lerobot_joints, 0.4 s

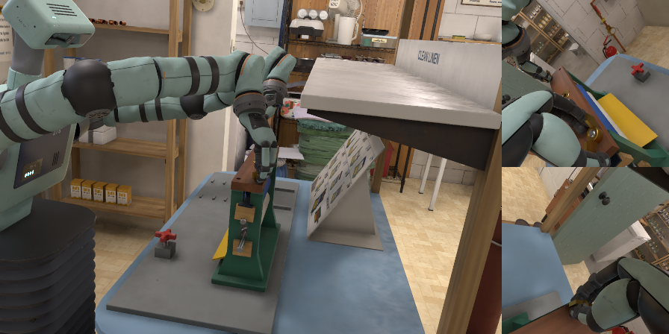R joints 129 33 -95 55 130 -129 148, 659 -116 245, 1 0 -100, 49 -87 0, 3, tips 13 32 103, 19 41 104, 3 54 105. L joints 101 42 -37 53 146 -124 -9, 622 132 245, 0 0 -100, 2 100 0, 36, tips 13 -14 105, 17 -64 105, 3 -63 105. Torso joints 154. Base. Camera 745 -882 504, -13 94 -30, 98 16 8
{"right_j1.pos": 128.5, "right_j2.pos": 33.3, "right_j3.pos": -94.9, "right_j4.pos": 55.0, "right_j5.pos": 130.3, "right_j6.pos": -128.8, "right_j7.pos": 148.3, "right_grip.pos": 3, "right_thumb_x.pos": 12.6, "right_thumb_y.pos": 32.2, "right_thumb_z.pos": 103.4, "right_index_x.pos": 18.8, "right_index_y.pos": 41.4, "right_index_z.pos": 103.6, "right_middle_x.pos": 3.4, "right_middle_y.pos": 53.8, "right_middle_z.pos": 104.9, "left_j1.pos": 100.7, "left_j2.pos": 42.4, "left_j3.pos": -37.5, "left_j4.pos": 53.2, "left_j5.pos": 145.8, "left_j6.pos": -124.2, "left_j7.pos": -8.6, "left_grip.pos": 45, "left_thumb_x.pos": 13.1, "left_thumb_y.pos": -14.5, "left_thumb_z.pos": 104.7, "left_index_x.pos": 17.5, "left_index_y.pos": -63.5, "left_index_z.pos": 105.2, "left_middle_x.pos": 3.2, "left_middle_y.pos": -63.3, "left_middle_z.pos": 105.0, "t1.pos": 154.3, "forward.pos": 0.0, "left.pos": 0.0, "turn_left.pos": 0.0}

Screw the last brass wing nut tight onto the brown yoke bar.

{"right_j1.pos": 129.4, "right_j2.pos": 24.9, "right_j3.pos": -101.3, "right_j4.pos": 38.9, "right_j5.pos": 143.2, "right_j6.pos": -138.7, "right_j7.pos": 159.8, "right_grip.pos": 0, "right_thumb_x.pos": 16.5, "right_thumb_y.pos": 54.7, "right_thumb_z.pos": 92.3, "right_index_x.pos": 16.7, "right_index_y.pos": 32.0, "right_index_z.pos": 98.8, "right_middle_x.pos": 4.0, "right_middle_y.pos": 44.3, "right_middle_z.pos": 101.1, "left_j1.pos": 100.7, "left_j2.pos": 42.4, "left_j3.pos": -37.5, "left_j4.pos": 53.5, "left_j5.pos": 145.7, "left_j6.pos": -124.0, "left_j7.pos": -8.4, "left_grip.pos": 46, "left_thumb_x.pos": 12.8, "left_thumb_y.pos": -14.3, "left_thumb_z.pos": 104.8, "left_index_x.pos": 18.4, "left_index_y.pos": -63.5, "left_index_z.pos": 105.2, "left_middle_x.pos": 3.2, "left_middle_y.pos": -63.5, "left_middle_z.pos": 105.0, "t1.pos": 154.4, "forward.pos": -0.1, "left.pos": 0.0, "turn_left.pos": 0.0}
